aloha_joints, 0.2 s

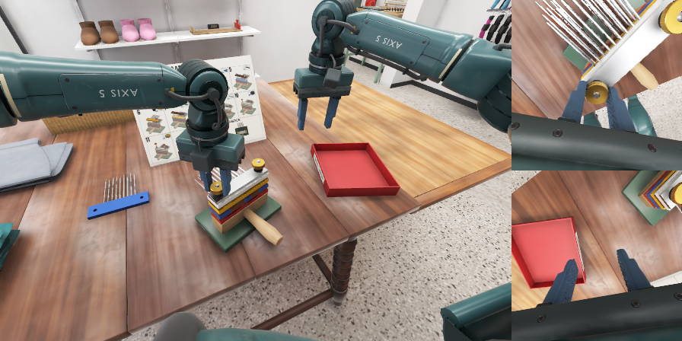R joints 101 45 -90 77 -84 100 -139, 538 -293 217, 0 0 -100, 14 99 0, 55. L joints 107 5 -106 82 -71 79 40, 455 -41 155, 0 0 -100, -54 -84 0, 29. Torso joints 329. Base. Camera 111 -24 488, 73 -21 -65, -28 -96 0
[1.871, 0.085, -1.847, 1.429, -1.236, 1.375, 0.694, 0.26, 1.764, 0.785, -1.564, 1.343, -1.469, 1.744, -2.430, 0.50, 0.329, 0.000, 0.000, 0.000]

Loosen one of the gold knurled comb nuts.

[1.914, 0.071, -1.904, 1.432, -1.182, 1.331, 1.196, 0.00, 1.764, 0.785, -1.564, 1.343, -1.469, 1.744, -2.430, 0.50, 0.329, 0.000, 0.000, 0.000]
